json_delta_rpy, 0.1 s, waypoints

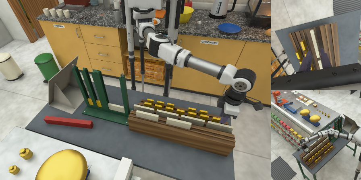R 705 494 174, 0 0 -100, 100 0 0, 26. Base. Camera 1222 302 803, -65 -27 -71, -32 95 -6

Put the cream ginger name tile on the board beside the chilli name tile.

{"arm": {"position": {"x": 1.0, "y": 6.3, "z": -32.8}, "rotation": {"roll": 0.3, "pitch": -0.6, "yaw": 0.5}}}
